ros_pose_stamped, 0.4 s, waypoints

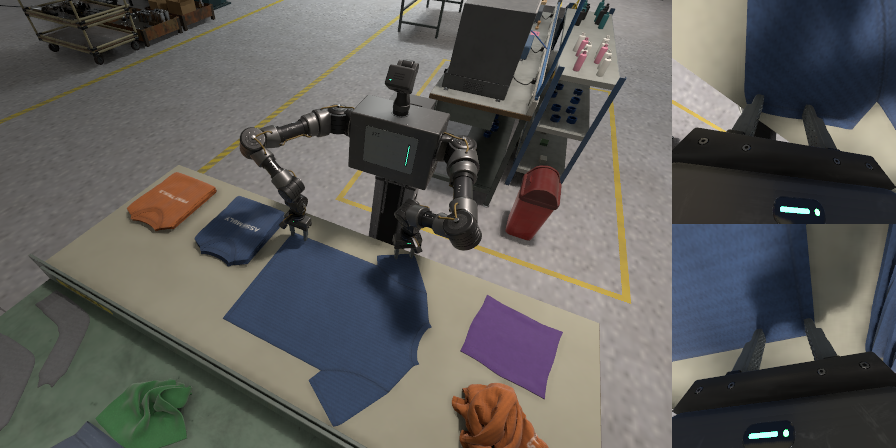R 410 -278 834, 0 0 -100, -1 -100 0, 55. L 306 180 834, 0 0 -100, 51 -86 0, 55. Base. Camera 1304 328 2016, -63 -30 -72, -44 90 2
right_pose: {position: {x: 0.4102, y: -0.2783, z: 0.8345}, orientation: {x: -1.000, y: 0.005, z: -0.001, w: 0.000}}
right_gripper: {position: 0.0550}
left_pose: {position: {x: 0.3059, y: 0.1801, z: 0.8344}, orientation: {x: -0.964, y: -0.266, z: -0.001, w: 0.001}}
left_gripper: {position: 0.0550}
base: {forward: 0.0000, left: 0.0000, turn_left: 0.000}

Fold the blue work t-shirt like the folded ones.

right_pose: {position: {x: 0.4102, y: -0.2772, z: 0.8313}, orientation: {x: -1.000, y: 0.006, z: -0.003, w: 0.002}}
right_gripper: {position: 0.0450}
left_pose: {position: {x: 0.3060, y: 0.1801, z: 0.8314}, orientation: {x: -0.963, y: -0.268, z: 0.002, w: -0.001}}
left_gripper: {position: 0.0450}
